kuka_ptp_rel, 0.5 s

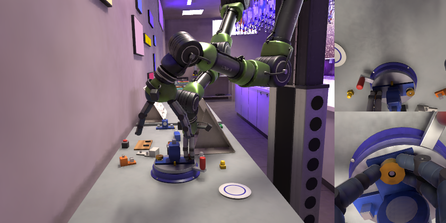R joints -44 37 31 -12 -106 -18, 448 108 70, -1 -1 -100, 45 89 -1, 18, tips 0 -18 144, 12 15 145, -12 19 146. L joints 16 16 93 28 -80 136, 600 321 233, 0 0 -100, 86 -50 0, 126, tips 0 75 145, 12 -74 147, -12 -74 147. Torso joints 842. Base. Camera 743 989 415, -23 -96 -18, -97 24 -4

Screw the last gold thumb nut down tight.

R: PTP_REL {A1 0.41, A2 0.20, A3 -0.16, A4 1.42, A5 -0.32, A6 1.68}
R: GRIP(2.8)
L: PTP_REL {A1 -0.02, A2 -0.03, A3 0.06, A4 -0.02, A5 -0.01, A6 0.03}
